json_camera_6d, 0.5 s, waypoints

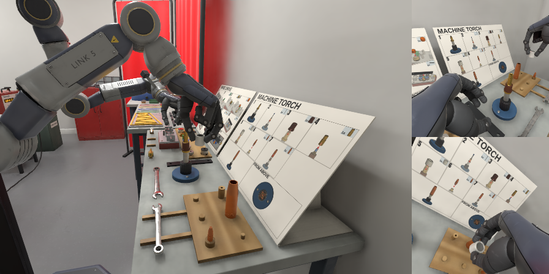R -15 -4 443, -4 95 32, 99 0 12, 14, tips 15 32 124, 24 60 126, 6 63 125, -10 42 56, -22 42 51. L -126 -59 725, 0 92 -40, -97 10 22, 25, tips 15 -27 124, 23 -67 126, 6 -67 126, -10 -40 66, -21 -40 59. Base. Camera 328, 4 -95 -32
{"right": {"position": [-0.015, -0.004, 0.443], "rotation": [-0.114, -0.320, 0.941, 0.993, -0.002, 0.119], "gripper": 0.014, "thumb": [0.015, 0.032, 0.124], "index": [0.024, 0.060, 0.126], "middle": [0.006, 0.063, 0.125], "ring": [-0.010, 0.042, 0.056], "little": [-0.022, 0.042, 0.051]}, "left": {"position": [-0.126, -0.059, 0.725], "rotation": [-0.239, -0.385, -0.891, -0.971, 0.099, 0.218], "gripper": 0.025, "thumb": [0.015, -0.027, 0.124], "index": [0.023, -0.067, 0.126], "middle": [0.006, -0.067, 0.126], "ring": [-0.010, -0.040, 0.066], "little": [-0.021, -0.040, 0.059]}, "base": [0.000, 0.000, 0.000]}

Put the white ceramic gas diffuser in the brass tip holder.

{"right": {"position": [-0.036, -0.039, 0.506], "rotation": [-0.347, -0.312, 0.884, 0.937, -0.076, 0.341], "gripper": 0.000, "thumb": [0.017, 0.043, 0.121], "index": [0.023, 0.054, 0.124], "middle": [0.006, 0.056, 0.122], "ring": [-0.010, 0.042, 0.056], "little": [-0.021, 0.042, 0.050]}, "left": {"position": [-0.126, -0.059, 0.725], "rotation": [-0.239, -0.385, -0.892, -0.971, 0.098, 0.218], "gripper": 0.025, "thumb": [0.014, -0.026, 0.124], "index": [0.023, -0.067, 0.126], "middle": [0.006, -0.067, 0.126], "ring": [-0.010, -0.040, 0.066], "little": [-0.021, -0.040, 0.059]}, "base": [0.000, 0.000, 0.000]}
